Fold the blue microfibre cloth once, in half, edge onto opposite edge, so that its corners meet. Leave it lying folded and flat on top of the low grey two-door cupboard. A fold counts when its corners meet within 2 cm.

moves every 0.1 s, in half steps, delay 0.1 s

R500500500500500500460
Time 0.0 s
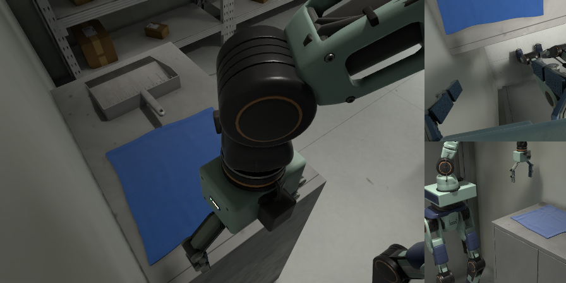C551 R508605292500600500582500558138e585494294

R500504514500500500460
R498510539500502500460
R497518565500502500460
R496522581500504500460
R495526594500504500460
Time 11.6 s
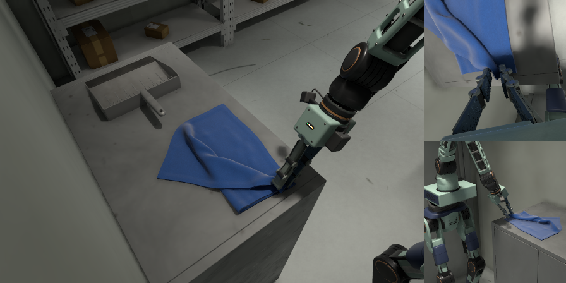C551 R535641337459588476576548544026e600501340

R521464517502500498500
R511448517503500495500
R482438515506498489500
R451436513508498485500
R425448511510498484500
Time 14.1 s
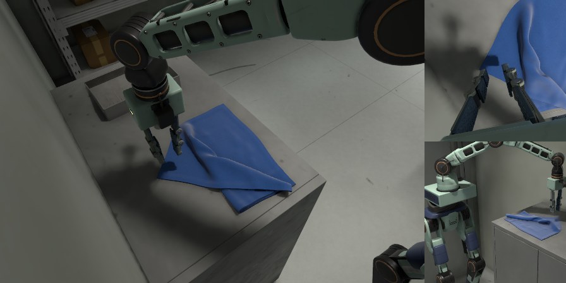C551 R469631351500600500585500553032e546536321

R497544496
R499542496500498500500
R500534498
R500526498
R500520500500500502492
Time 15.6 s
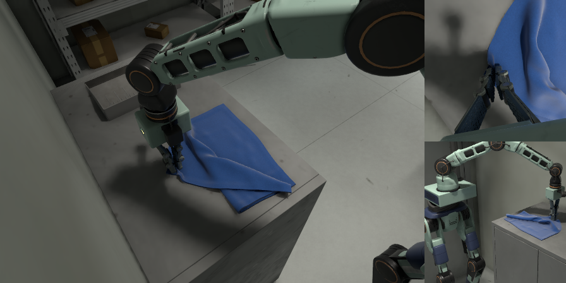C551 R471644352499600500584500555005e545540322

R502494502500500498490
R505482503
R507470505
R509466507
R511466508
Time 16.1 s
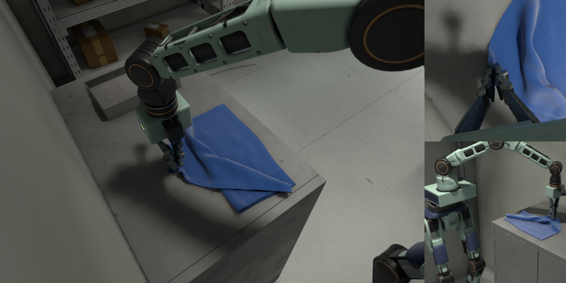C551 R472640353500600500584500555004e547536322

R511466508
R509478505
hold
hold
hold
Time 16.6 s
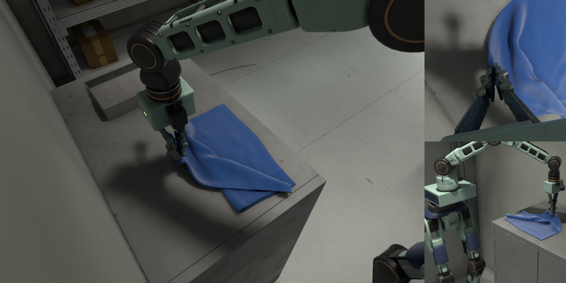C551 R474634354500600500584500555004e549533322

hold
R506486513494494503500
R514470528489486506500
R520466542483480507500
R523472547479476507500
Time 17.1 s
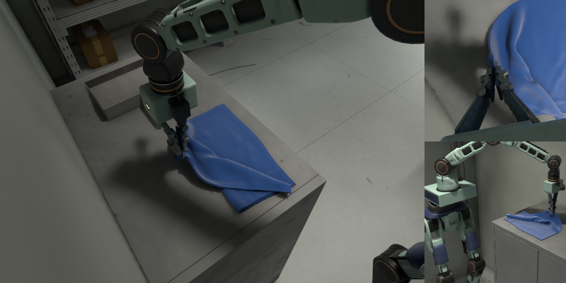C551 R476630358498600495580505560004e552531329

R523480549479474509500
R523484549479474509500
R525486549479474511500
R528492553480474513500
R532496556482474513500
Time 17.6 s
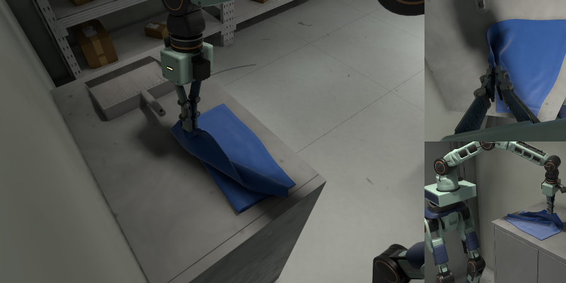C551 R482625370494597477564522574004e558535342

R534502554482476513500
R534510556482476515500
R534518556482476517500
R532526552487476520500
R529534546493478523500
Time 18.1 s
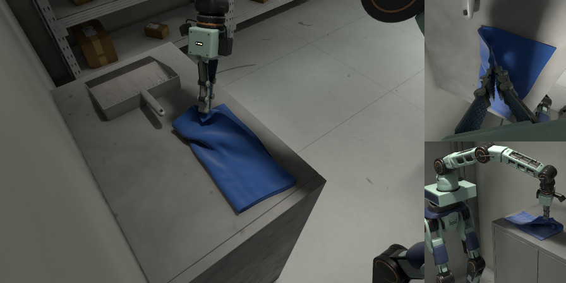C551 R491627385488591459541542581004e564548358

R528542540499480520500
R523544533502484514500
R513544522503490508500
R506536511503494506500
R503520504
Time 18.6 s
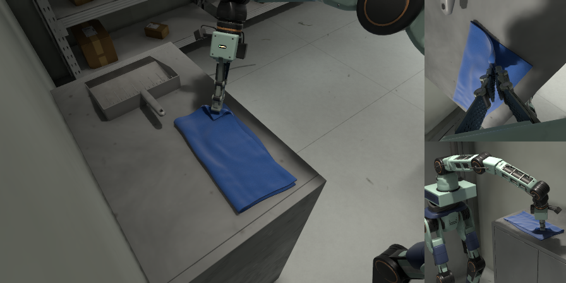C551 R497637395482587455521549585004e570558365

R502506502
hold
hold
R503502506
R508502511500500500522
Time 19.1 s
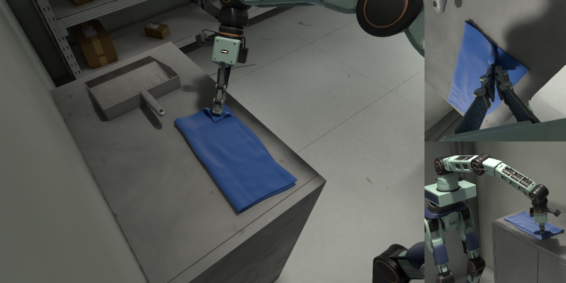C551 R498640396481587455519548586004e570559366

R509502517502500502500
R507500521505500503500
R508498529507500505500
R511494537509500507500
R515478544509500507500
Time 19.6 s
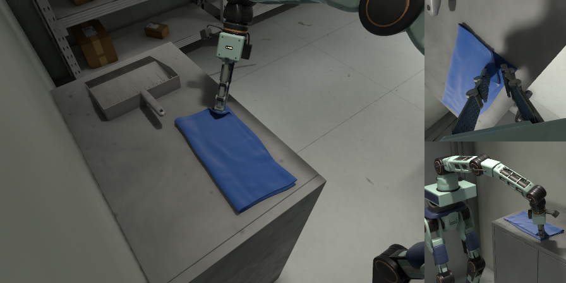C551 R501640403478589460518544588026e573558368

R517458546509502505540
R514438526505512495540
R510424501502522486540
R509420476499526480540
R510426460499526480540
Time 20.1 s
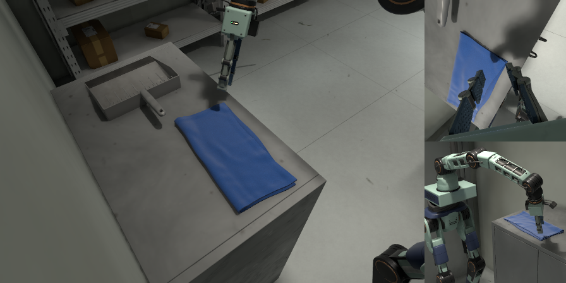C551 R504623407479592466533539586061e575546365

R514430443505526481540
R518432433512528484540
R524436426514528486540
R527444423512528486534
R529452421512528484500
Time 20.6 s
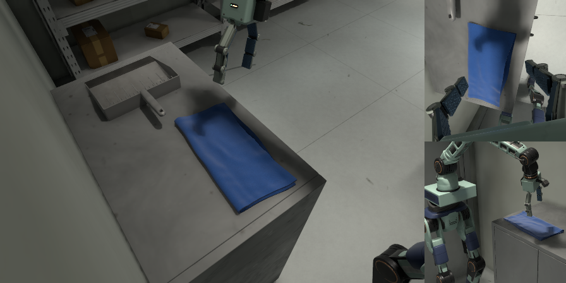C551 R510606389485597480560525576132e581514346

R532456416512530484500
R534462414512528484500
R537468420512526486500
R535474424512526486500
R532480431510524486500
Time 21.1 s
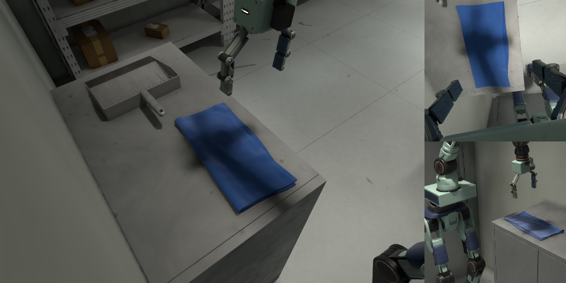C551 R518597369493600494579509561138e588498326

R526486444506518489500
R520490459505514491500
R511496478
R505500491500502498500
R500500500
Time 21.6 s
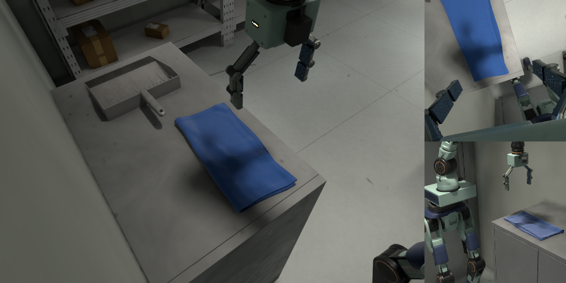C551 R524594357499600500587500550138e593492315

hold
hold
hold
hold
hold
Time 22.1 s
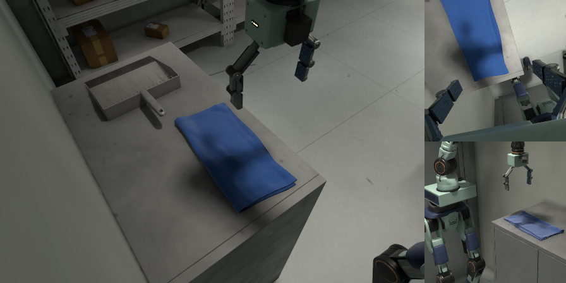C551 R524594357499600500587500550138e593493315

hold
hold
hold
hold
hold
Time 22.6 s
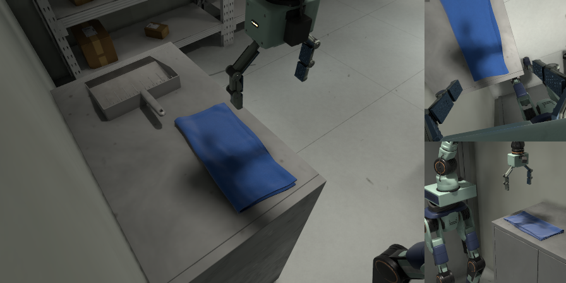C551 R524594357499600500587500550138e593493315

done
